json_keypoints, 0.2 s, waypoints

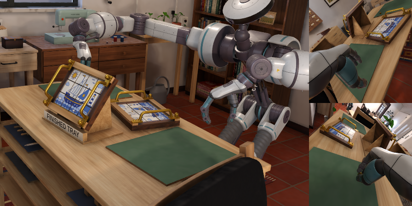R 714 -544 105, 4 1 -100, 51 86 3, 7, tips 21 41 154, 30 68 154, 6 69 155. L 679 257 121, 0 0 -100, -71 70 0, 66, tips 21 -15 153, 30 -101 155, 5 -101 154. Base. Camera 1997 1104 693, -70 -63 -32, -69 72 8
{"right": {"points": [709.2, -544.8, 224.5, 706.9, -555.7, 104.2, 720.8, -532.1, 104.9], "thumb": [21.3, 40.8, 153.6], "index": [29.6, 68.2, 154.2], "middle": [5.5, 69.0, 155.1]}, "left": {"points": [678.2, 257.3, 241.0, 647.8, 287.3, 120.9, 709.2, 227.2, 121.1], "thumb": [21.0, -14.8, 153.2], "index": [30.2, -101.3, 154.8], "middle": [5.5, -100.7, 154.4]}, "base": [0.0, 0.0, 0.000]}

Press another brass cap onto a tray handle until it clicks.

{"right": {"points": [710.0, -498.2, 224.4, 711.0, -506.2, 104.3, 721.0, -488.8, 104.9], "thumb": [20.2, 53.3, 150.6], "index": [29.6, 62.2, 152.2], "middle": [6.0, 63.7, 152.8]}, "left": {"points": [678.3, 257.4, 240.8, 648.0, 287.4, 120.7, 709.4, 227.3, 120.9], "thumb": [20.9, -14.9, 153.2], "index": [30.2, -101.5, 154.8], "middle": [5.5, -100.0, 154.4]}, "base": [-0.1, 0.0, 0.000]}
